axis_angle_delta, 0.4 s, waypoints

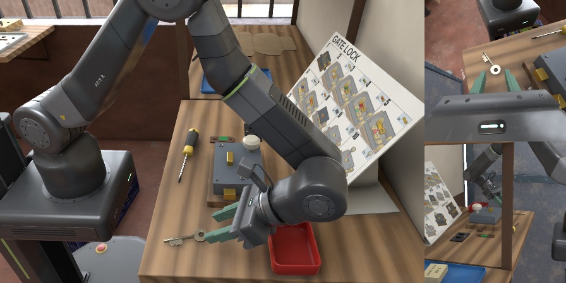R 421 -177 45, -72 19 -67, 26 97 0, 42. Camera 436 -558 537, -4 80 -60, 100 4 -1

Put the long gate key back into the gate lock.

position: -3.0 1.0 -2.8; rotation: -0.01 0.02 -1.00 2.5
